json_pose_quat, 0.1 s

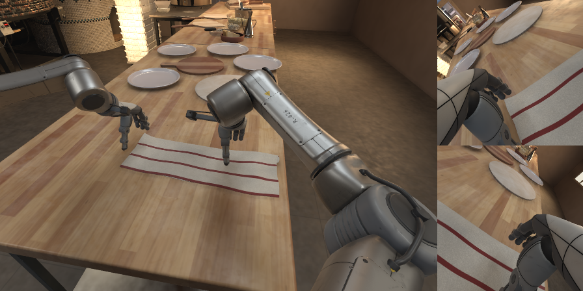R 758 -225 82, 1 -1 -100, 100 -9 1, 99, tips 9 -6 134, 25 109 135, 7 109 135, -11 109 131. L 781 82 68, 1 0 -100, -100 9 -1, 98, tips 9 6 134, 25 -109 135, 7 -108 135, -11 -109 132. Camera 215 -277 512, 78 12 -61, 16 -99 2
{"right": {"position": [0.758, -0.225, 0.082], "rotation": [0.006, 0.737, 0.675, 0.001], "gripper": 0.099, "thumb": [0.009, -0.006, 0.134], "index": [0.025, 0.109, 0.135], "middle": [0.007, 0.109, 0.135], "ring": [-0.011, 0.109, 0.131]}, "left": {"position": [0.781, 0.082, 0.068], "rotation": [0.003, -0.674, 0.739, -0.005], "gripper": 0.098, "thumb": [0.009, 0.006, 0.134], "index": [0.025, -0.109, 0.135], "middle": [0.007, -0.108, 0.135], "ring": [-0.011, -0.109, 0.132]}}

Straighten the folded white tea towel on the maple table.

{"right": {"position": [0.757, -0.202, 0.057], "rotation": [0.007, 0.737, 0.676, 0.003], "middle": [0.007, 0.108, 0.135]}, "left": {"position": [0.779, 0.077, 0.047], "rotation": [0.003, -0.674, 0.739, -0.006], "thumb": [0.010, 0.006, 0.134], "ring": [-0.011, -0.108, 0.132]}}
